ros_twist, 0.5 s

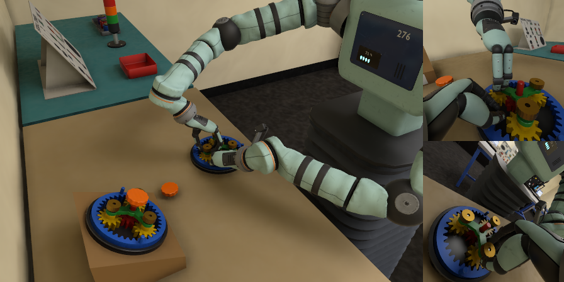R 456 -179 52, 0 2 -100, -84 54 1, 21, tips 13 23 104, 17 57 105, 4 57 105. L 427 -148 17, -24 -65 -72, -93 36 -1, 0, tips 14 -30 104, 13 -48 106, 4 -36 63. Base. Camera 765 490 620, -35 -72 -60, -90 44 0

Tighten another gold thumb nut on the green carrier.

right_twist: {linear: {x: -0.001, y: 0.000, z: -0.002}, angular: {x: -0.01, y: 0.00, z: -1.66}}
right_gripper: {position: 0.004}
right_thumb: {thumb_x: -0.001, thumb_y: 0.006, thumb_z: -0.001}
right_index: {index_x: 0.001, index_y: -0.006, index_z: -0.001}
right_middle: {middle_x: 0.000, middle_y: -0.002, middle_z: 0.000}
left_twist: {linear: {x: -0.001, y: 0.000, z: 0.000}, angular: {x: 0.00, y: 0.00, z: 0.00}}
left_gripper: {position: 0.004}
left_thumb: {thumb_x: 0.000, thumb_y: -0.002, thumb_z: 0.000}
left_index: {index_x: 0.002, index_y: -0.003, index_z: -0.002}
left_middle: {middle_x: 0.000, middle_y: 0.000, middle_z: 0.000}
cmd_vel: {linear: {x: 0.000, y: 0.000}, angular: {z: 0.000}}
